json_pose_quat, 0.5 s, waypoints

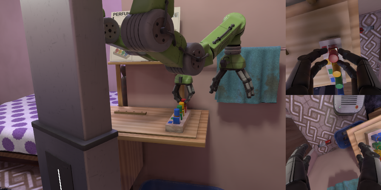R 459 -236 238, 2 0 -100, -1 100 0, 126, tips 18 -74 147, 18 74 147, -18 74 147, -18 -74 147. L 630 91 115, 0 0 -100, 17 -99 0, 25, tips 18 18 146, 18 -22 147, -18 -23 147, -18 19 147. Base. Camera -461 -593 472, 72 65 -24, 66 -75 -4
{"right": {"position": [0.459, -0.236, 0.238], "rotation": [0.011, -0.007, 1.000, 0.000], "gripper": 0.126, "thumb": [0.018, -0.074, 0.147], "index": [0.018, 0.074, 0.147], "middle": [-0.018, 0.074, 0.147], "ring": [-0.018, -0.074, 0.147]}, "left": {"position": [0.630, 0.091, 0.115], "rotation": [0.000, 0.996, 0.085, 0.000], "gripper": 0.025, "thumb": [0.018, 0.018, 0.146], "index": [0.018, -0.022, 0.147], "middle": [-0.018, -0.023, 0.147], "ring": [-0.018, 0.019, 0.147]}, "base": [0.000, 0.000, 0.000]}

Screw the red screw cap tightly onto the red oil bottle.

{"right": {"position": [0.459, -0.235, 0.238], "rotation": [0.011, -0.006, 1.000, -0.001]}, "left": {"position": [0.630, 0.090, 0.116], "rotation": [0.000, 0.799, 0.601, -0.001], "gripper": 0.021, "index": [0.018, -0.019, 0.147], "middle": [-0.018, -0.019, 0.147], "ring": [-0.018, 0.018, 0.147]}}
